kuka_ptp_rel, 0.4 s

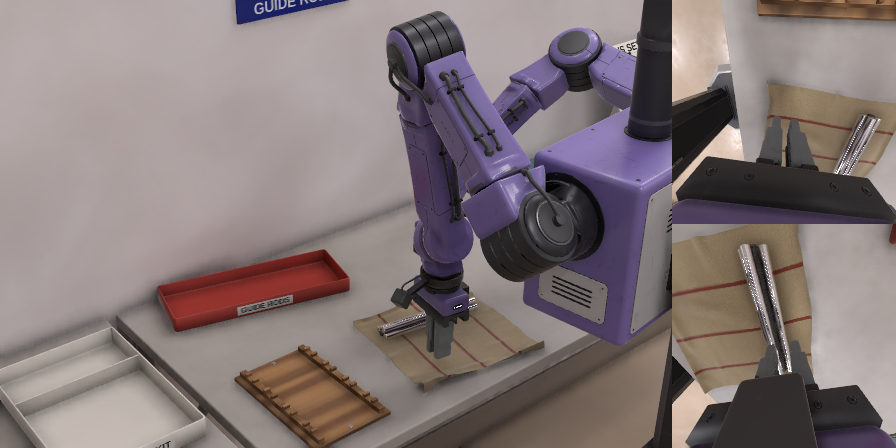R joints 103 13 55 99 -61 -67 22, 431 -14 857, -2 1 -100, 96 -27 -2, 21. L joints 138 -5 22 136 -79 -13 -1, 305 132 855, 1 0 -100, 96 -28 1, 12. Torso joints 781. Base. Camera -582 1209 1815, 64 -61 -46, -70 -72 -2

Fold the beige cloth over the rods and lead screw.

R: PTP_REL {A1 -0.42, A2 4.22, A3 -1.14, A4 -0.32, A5 0.29, A6 0.36, A7 -4.99}
R: GRIP(25.2)
L: PTP_REL {A1 -3.33, A2 8.46, A3 4.86, A4 -8.47, A5 14.96, A6 -13.99, A7 -12.51}
L: GRIP(15.7)
